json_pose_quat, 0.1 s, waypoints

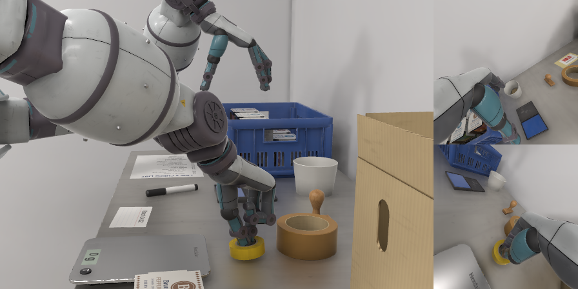R 732 -217 35, 4 1 -100, 86 51 4, 0, tips 22 51 153, 25 64 155, 8 55 84. L 754 132 277, 0 0 -100, -100 0 0, 119, tips 21 13 152, 30 -130 154, 6 -130 154. Camera 611 -990 361, 9 98 -20, 100 -9 -1
{"right": {"position": [0.732, -0.217, 0.035], "rotation": [0.013, 0.497, 0.868, 0.013], "gripper": 0.000, "thumb": [0.022, 0.051, 0.153], "index": [0.025, 0.064, 0.155], "middle": [0.008, 0.055, 0.084]}, "left": {"position": [0.754, 0.132, 0.277], "rotation": [0.000, 0.707, -0.707, 0.000], "gripper": 0.119, "thumb": [0.021, 0.013, 0.152], "index": [0.030, -0.130, 0.154], "middle": [0.006, -0.130, 0.154]}}

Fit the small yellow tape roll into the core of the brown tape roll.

{"right": {"position": [0.733, -0.216, 0.068], "rotation": [0.012, 0.503, 0.864, 0.015], "thumb": [0.022, 0.053, 0.152], "index": [0.026, 0.060, 0.154], "middle": [0.008, 0.054, 0.089]}, "left": {"position": [0.753, 0.133, 0.278]}}
